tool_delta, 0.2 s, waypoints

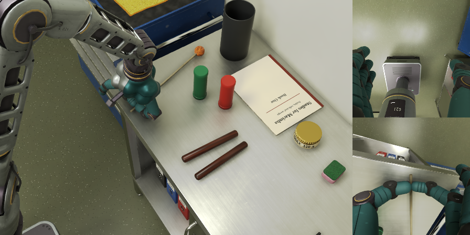R -141 1245 896, -10 98 15, -73 -18 66, 0, tips 0 -15 208, 37 124 232, 0 11 211, -37 124 232. L -885 1172 1012, 0 100 0, 84 0 54, 202, tips 0 120 232, 37 -117 234, 0 -117 234, -37 -117 234. Camera 1605, 0 83 56, 100 1 0

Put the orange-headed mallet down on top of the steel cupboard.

R500500500500500500501t500498500m500502500r500501500 L500500500500500500500
